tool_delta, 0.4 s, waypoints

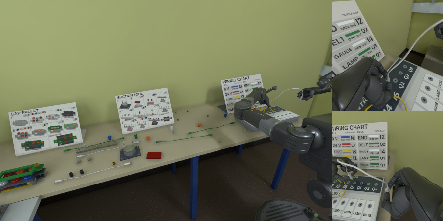R 999 565 1153, -64 77 -8, -12 0 99, 2, tips 18 34 106, 18 56 108, 7 45 63, -10 43 56, -22 42 51. L 797 624 1183, 53 84 -14, -31 3 -95, 2, tips 17 -33 107, 19 -56 108, 7 -45 63, -10 -43 56, -22 -42 51. Base. Camera 1496, -3 46 89, 100 6 0

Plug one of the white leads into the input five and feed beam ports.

R481499523500500500498t501504498i501494497m500500500r500500500l501499500 L493500512500500500498t501495497i501507496m500501501r500499499l500500500 B500500500
